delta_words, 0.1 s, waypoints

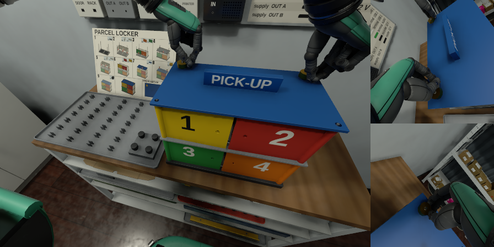R 276 192 308, 0 100 1, 99 0 12, 0, tips 12 43 121, 24 61 126, 7 49 122, -10 43 56, -22 42 51. L -5 191 394, 1 100 2, -100 1 -7, 0, tips 30 -55 116, 23 -54 125, 2 -51 124, -11 -43 56, -22 -41 51. Base. Head 15 40. Camera 479, -3 74 67, 100 4 0

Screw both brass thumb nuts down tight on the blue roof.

R left 4 away 4 tipaway 0t506522489i497481492m498490495r500499501l500499500 L left 4 down 1 away 1 tipnear 1t491490495i498514493m503511493r500500500l501501501 B500500499 E498499
